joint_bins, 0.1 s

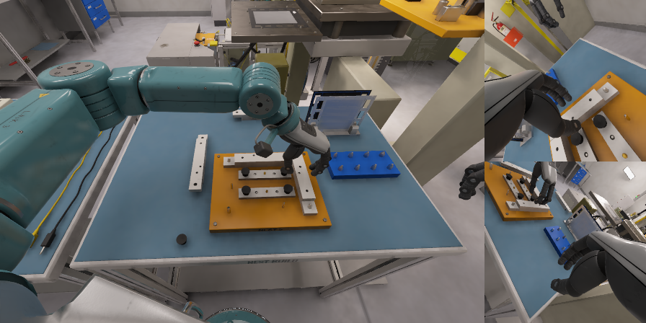R joints 95 85 -78 118 102 -58 -14, 451 -322 137, 3 3 -100, 71 71 4, 29, tips 15 25 124, 23 68 125, 6 69 125. L joints 94 27 -87 103 80 -53 7, 478 -22 78, 1 -3 -100, -33 94 -3, 38, tips 15 -20 124, 24 -73 126, 6 -73 125. Torso joints 255. Base. Head 18 50. Camera 163 23 445, 61 20 -77, 31 -95 0

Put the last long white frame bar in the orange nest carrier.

128 128 128 128 128 128 128 78 128 128 128 128 128 128 128 128 128 129 143 133 134 138 124 117 102 128 128 128 128 128 128 128 128 128 128 128 128 128 128 128
